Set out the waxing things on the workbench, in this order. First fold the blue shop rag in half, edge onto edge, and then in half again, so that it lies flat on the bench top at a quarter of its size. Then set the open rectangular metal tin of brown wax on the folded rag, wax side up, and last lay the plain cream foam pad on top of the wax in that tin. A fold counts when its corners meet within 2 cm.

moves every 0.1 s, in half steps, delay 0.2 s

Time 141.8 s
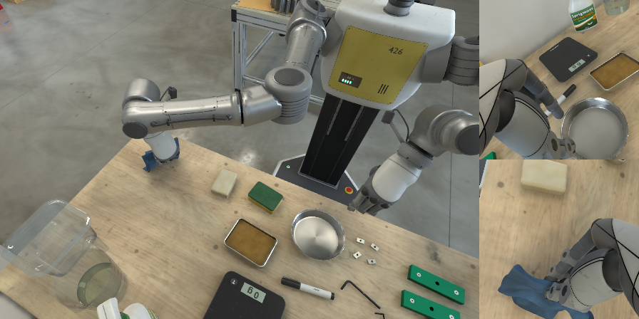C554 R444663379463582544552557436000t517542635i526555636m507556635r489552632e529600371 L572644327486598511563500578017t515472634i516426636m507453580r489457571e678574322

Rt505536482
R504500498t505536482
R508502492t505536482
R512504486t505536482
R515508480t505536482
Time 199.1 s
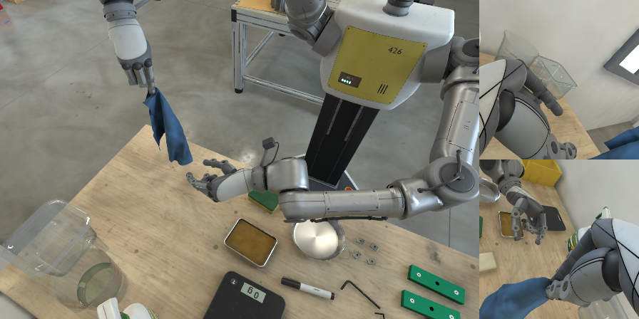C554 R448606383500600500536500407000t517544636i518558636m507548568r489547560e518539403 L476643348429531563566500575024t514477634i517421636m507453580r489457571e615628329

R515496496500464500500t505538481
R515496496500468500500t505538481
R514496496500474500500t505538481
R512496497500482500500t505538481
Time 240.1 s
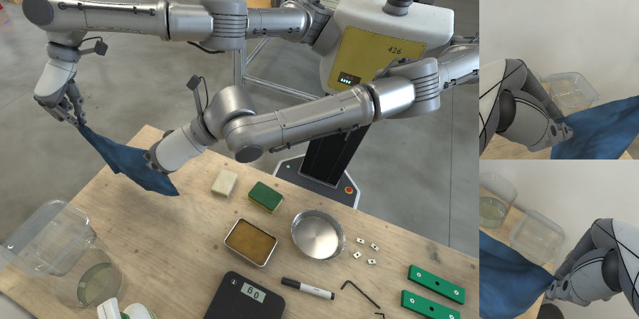C554 R401623370503600498449500414000t517544636i518557636m507548568r489547560e494573396 L452623344442571540557500582000t517457635i518443636m507452567r489453560e583584356

Rt505539481 Lt504465483
Rt505539481 Lt504465483e492526501
Rt505539481 Lt504465482e490540498
Rt505539481 L505498502t504465482e493540499
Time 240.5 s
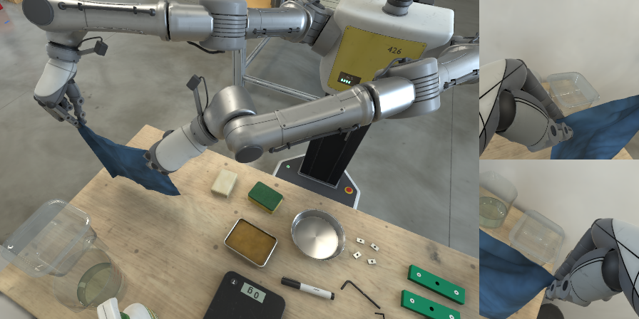C554 R401623370503600498449500414000t517544636i518556636m507548568r489547560e494573396 L452623344442571540557500582000t517457635i518443636m507452567r489453560e583585356

Rt505539481 Lt504465483e494536501
Rt505539481 Lt504465483e490540502
Rt505539481 Lt504465483e493538503
Rt505539481 Lt504465482e489538505
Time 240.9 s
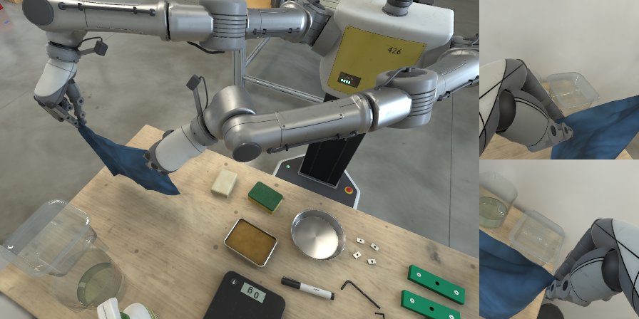C554 R401623370503600498449500414000t517544636i518556636m507548568r489547560e494573396 L452623344442571540557500582000t517457635i518443636m507452567r489453560e583591354

R505498507t505539481 L507500506t504465482
R512506517t505539481 L513508516502500499500t504465483e500518496
R516514528t505539481 L522514530t504465483e511508485
R522522541t505539481 L528522540504500498500t504465483e517506480
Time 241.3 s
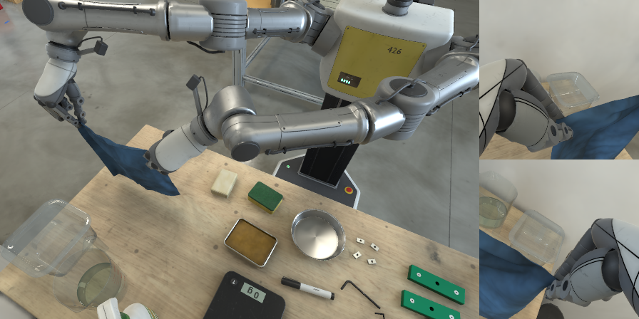C554 R401623371503600498449500414000t517544636i518556636m507548568r489547560e495573396 L452624345442571540557500582000t517457635i518443636m507452567r489453560e584595353

R526528550t505539481 L531528548506500498500t504465482
R528534555t505539481 L532536554507500497500t504465482
R528540555t505539481 L531540556506500498500t504465483
R529544553t505539481e500508496 L530546555506500498500t504465483
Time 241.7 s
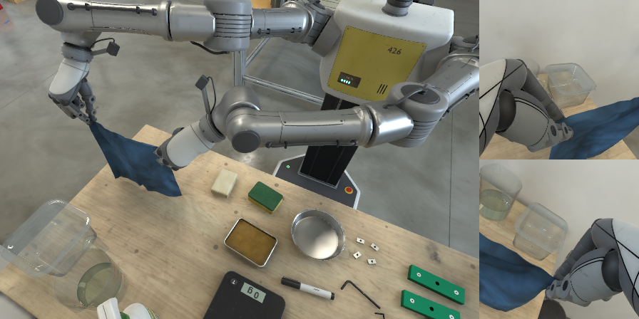C554 R405629380503600498449499414000t517544636i518556636m507548568r489547560e497572394 L457629353442570542556497582000t517457635i518443636m507452567r489453560e588593347

R528548551t505539481e499506498 L531548552506500498500t504465483
R528548551t505539481 L532550549506500498500t504465482
R528550551t505539481 L529550548506502498500t504465482
R528550549t505539481 L528552549507502495500t504465483
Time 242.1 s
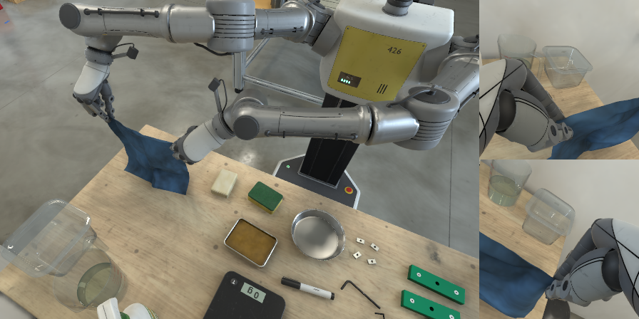C554 R410639391503600497449499414000t517544636i518556636m507548568r489547560e498573393 L462639364443568545556493583000t517457635i518443636m507452567r489453560e591593345

R528550549t505539481 L528552549505500496500t504465483
R528550549t505539481 L528552551506500498500t504465483
R526548550t505539481 L528548549506500498500t504465482
R524540542t505539481e485516506 L526542541506500498500t504465482
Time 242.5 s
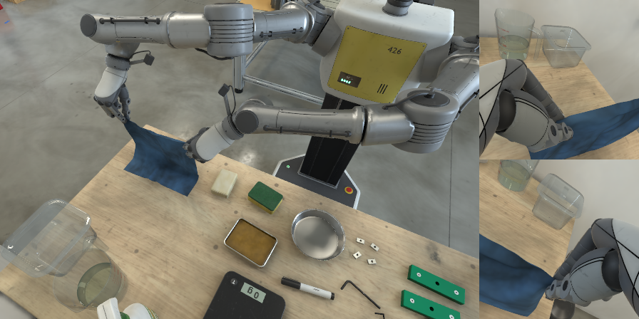C554 R415649400503600498449499414000t517544636i518557636m507548568r489547560e497575393 L467649373444568548556489582000t517457635i518443636m507452567r489453560e591594345

R520532533t505539481 L522534532t504465483
R515522524t505539481 L517524523502500499500t504465483
R512514517t505539481 L512514517t504465483
Rt505539481 L508506509t504465483
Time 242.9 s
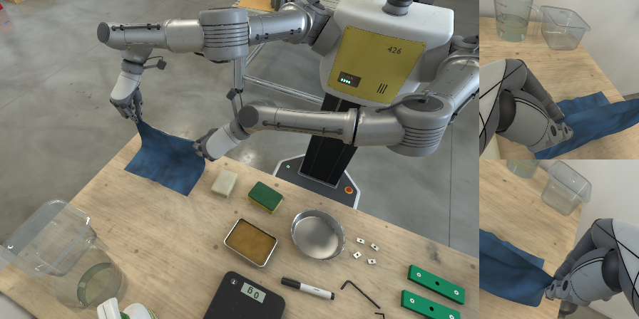C554 R419659409503600498449500414000t517544636i518557636m507548568r489547560e495578394 L472659383444566550556485582000t517457635i518443636m507452567r489453560e590598345

Rt505539481 Lt504465482
Rt505539481 Lt504465482
Rt505539481 Lt504465483
R503498501t505539481 Lt504465483
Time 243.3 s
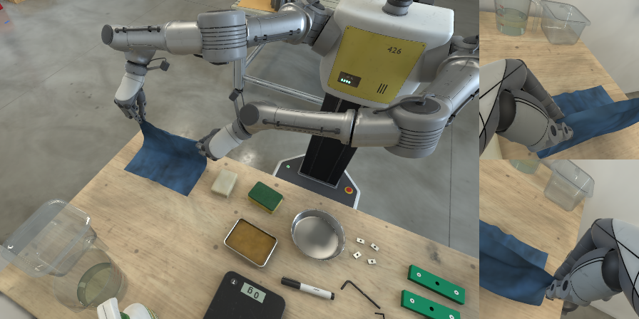C554 R420660410503600498449500414000t517544636i518557636m507548568r489547560e494579394 L472661384445566550556485582000t517457635i518443636m507452567r489453560e590598345

Rt505539481 Lt504465483
R501498502t505539481 Lt504465483
Rt505539481 Lt504465482
Rt505539481 Lt504465482
Rt505539481 Lt504465483
Rt505539481 Lt504465483
